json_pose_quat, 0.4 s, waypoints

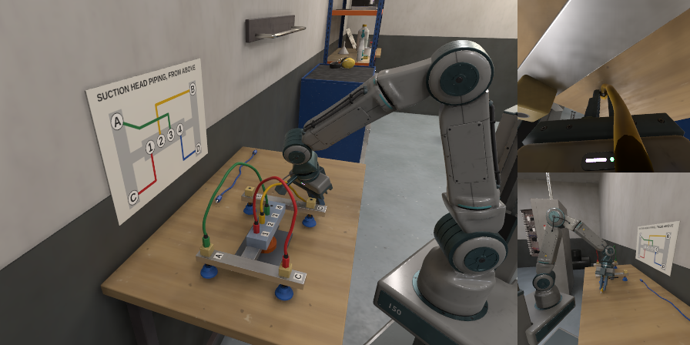R 166 -355 20, -44 -1 -90, 2 -100 1, 13. Base. Camera 776 163 525, -54 -71 -46, -80 60 0
{"arm": {"position": [0.166, -0.355, 0.020], "rotation": [0.006, 0.974, 0.006, -0.228], "gripper": 0.013}, "base": [0.000, 0.000, 0.000]}

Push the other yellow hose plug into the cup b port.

{"arm": {"position": [0.170, -0.357, 0.048], "rotation": [0.026, 0.973, -0.003, -0.228], "gripper": 0.000}}
